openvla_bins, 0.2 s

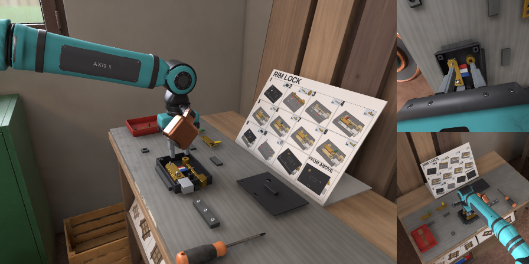R -57 59 849, 0 91 40, 90 -17 39, 35. Camera 478, 0 -91 -41

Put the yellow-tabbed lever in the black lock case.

142 118 150 128 128 128 81
